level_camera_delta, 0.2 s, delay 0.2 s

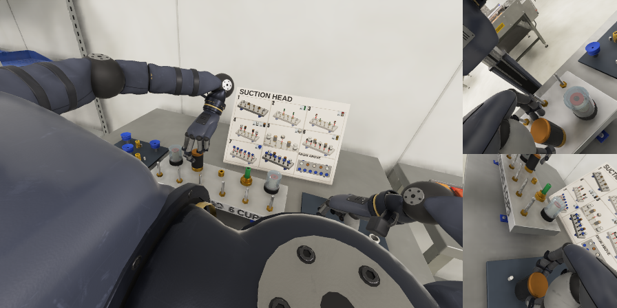R 291 434 333, 0 100 0, -51 0 86, 32, tips 15 21 125, 24 69 126, 7 68 126, -10 41 66, -21 39 60. L -79 376 555, 0 100 0, 50 0 86, 48, tips 15 -15 124, 23 -79 125, 6 -79 125, -10 -41 66, -21 -40 59. Base. Camera 489, 5 55 83, 100 -8 0

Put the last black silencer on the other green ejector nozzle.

R500463499500500500484t502518496i499492498m499495497r500500495l501501496 L501500500500500500499t500500500r500500500l500501501 B500500500
